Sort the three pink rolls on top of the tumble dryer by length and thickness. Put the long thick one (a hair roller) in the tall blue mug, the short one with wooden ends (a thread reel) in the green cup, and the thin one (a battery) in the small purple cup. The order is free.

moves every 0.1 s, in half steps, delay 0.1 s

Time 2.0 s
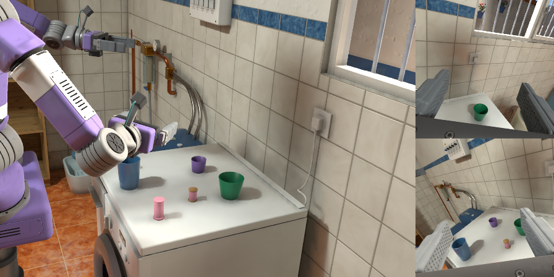C522 R475592484529507595594514470094e405536442 L445567587599507489489497401094e323534569

hold
R502502501
R505506504499500502500
R509516511496502505500
R514528517493502508500
R518538522490504512500
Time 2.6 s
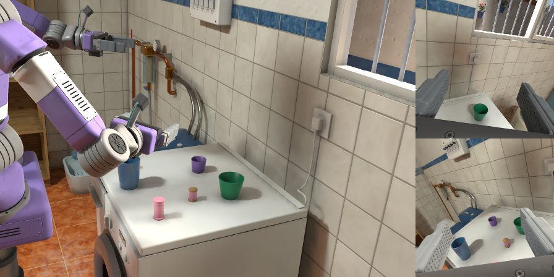C522 R476593486530509595594515469094e406536442 L445567587599507489489497401094e323534569

R524546530489504515500
R526556537486504519500
R527566540483506520500
R524574543481508519500
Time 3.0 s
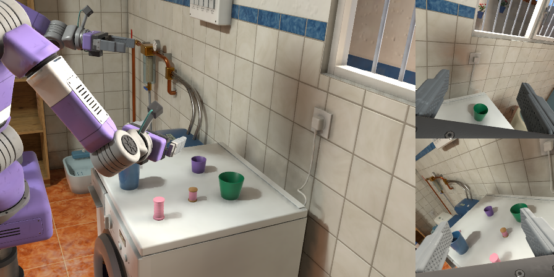C522 R480603492530520593591523466094e411538442 L445567587599507489489497401094e323534569

R521578548479508521500e533516495
R518580551476508522500e533518495
R514584548474510523500e536520499
R507584550474510523500e539520504
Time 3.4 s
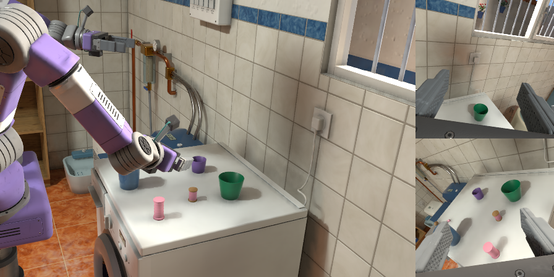C522 R485621503531539587585531456094e419541441 L445568587599507489489497401094e323534569

R502582549473512521500e540520506
R498578547471512518500e539522508
R493570544470512516500e539524508
R488564540471512514500e539524510
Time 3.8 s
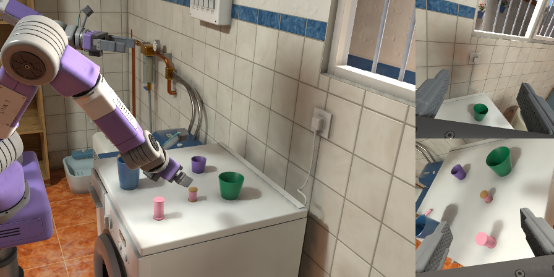C522 R486639514529560574576533443094e428547442 L445567587599507489489497401094e323534569

R483556535471512512500e538524512
R480550530472512510500
R480540525473512506500
R481532521474512504500e531526514
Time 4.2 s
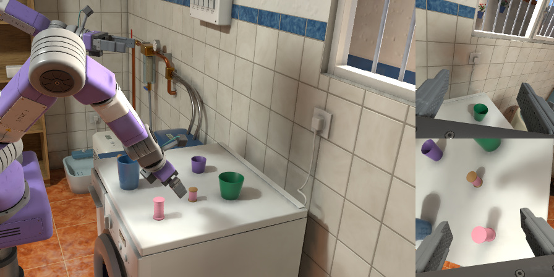C522 R482651522529577556567526431094e437552445 L445567587599507489489497401094e323534569

R482524517476512503500e529526513
R481518513479512502500e527524515
R482512509481510500500e525520514
R483508507484508499500e521520513
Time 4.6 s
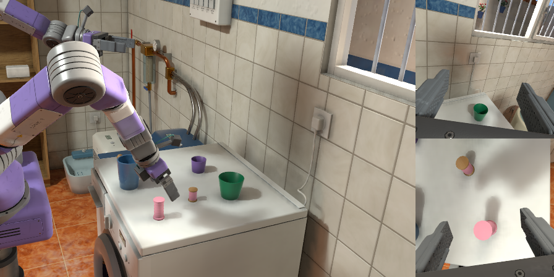C522 R478657526531587539560514421094e443558448 L445568587599507489489497401094e323534569

R486504506486508498500e517518512
R488500505488508498500e515516511
R491498503490506499500e512512508
R494498500492504498500e508510507
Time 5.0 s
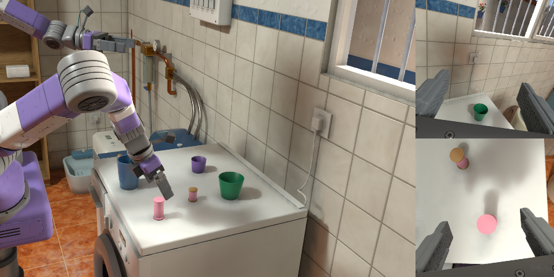C522 R475658527534590527555504417094e447562451 L445567587599507489489497401094e323534569

R496500501
R498500499498500499500
R500500500
hold
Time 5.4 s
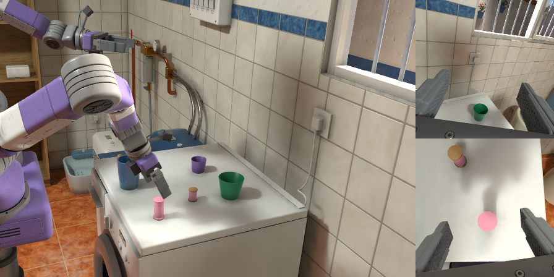C522 R474658527536591523554500416094e448563452 L445567587599507489489497401094e323534569

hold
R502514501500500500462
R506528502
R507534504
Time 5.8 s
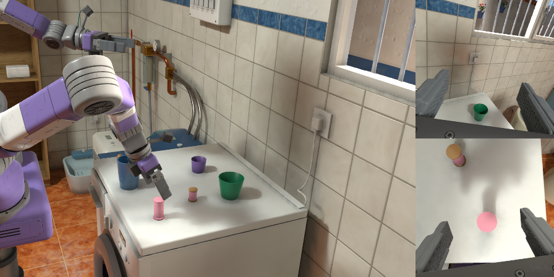C522 R474660527536591523554500416094e449564452 L445567587599507489489497401094e323534569

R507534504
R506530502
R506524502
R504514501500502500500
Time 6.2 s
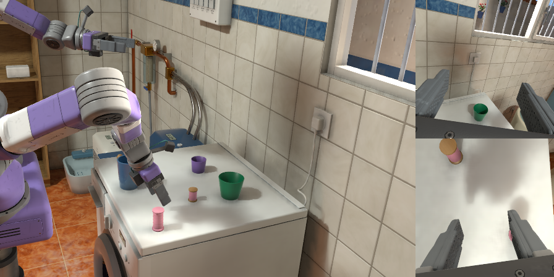C522 R476667528536591523554500416056e453569454 L445567587599507489489497401094e323534569

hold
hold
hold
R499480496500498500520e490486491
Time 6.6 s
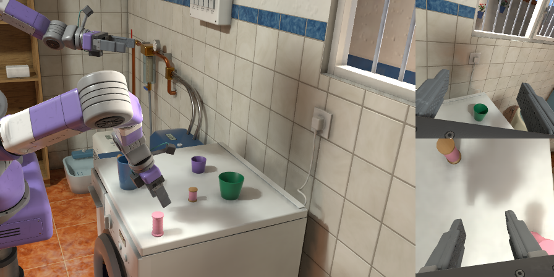C522 R476668528536591522553500415056e454571454 L445567587599507489489497401094e323534569

R499462489e479470481
R496452465500496500500
R494452439500494500500
R493464420500492500500
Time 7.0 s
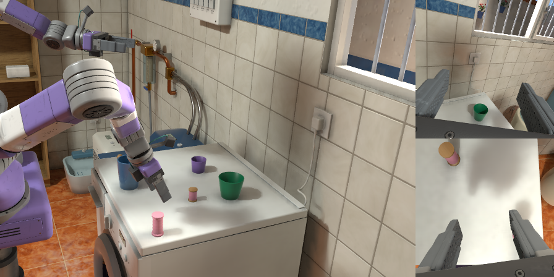C522 R475660523535591523555500417073e449565450 L445568587599507489489497401094e323534569

R494482419500492500500
R495496436
R497504457500496500500
R498504479
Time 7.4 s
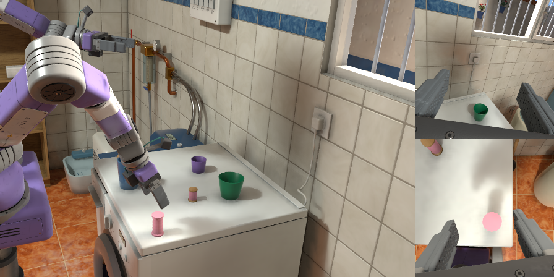C522 R474656507534590525559500419076e436554440 L445567587599507489489497401094e323534569

hold
hold
hold
R506516502500500500480
R509532505e534538492
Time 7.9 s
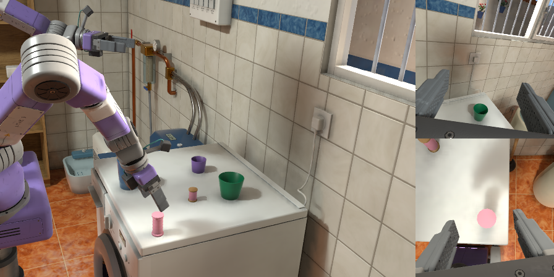C522 R474656506534591525560500420076e434553439 L445567587599507489489497401094e323534569

R510540507e538546491
R510540507e535544496
R506534506e530536499
R505524504e521528498
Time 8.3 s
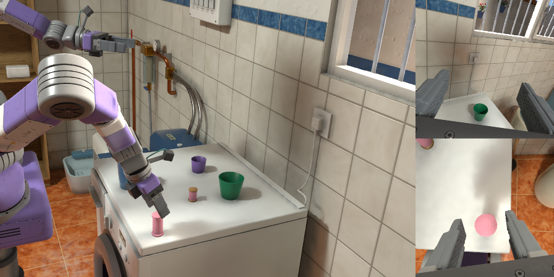C522 R476664507534591525560500420056e442562437 L445568587599507489489497401094e323534569

R503514503
hold
hold
hold
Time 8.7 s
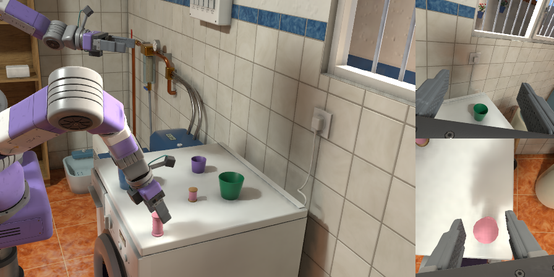C522 R477668508534590525560500420056e445566437 L445568587599507489489497401094e323533569

R500500500500500500468
hold
hold
hold
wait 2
